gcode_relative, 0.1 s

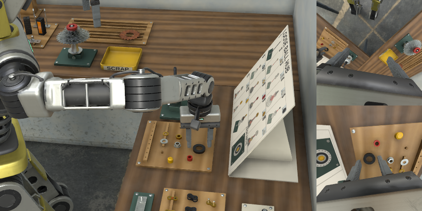R 516 -233 28, 0 0 -100, -93 36 0, 48. L 319 121 324, 0 0 -100, 0 100 0, 110. Base. Camera 1 -1300 1046, 28 75 -60, 93 -36 -3

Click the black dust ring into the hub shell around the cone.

T1 G91 G1 X0.1 Y-0.3 Z-4.2
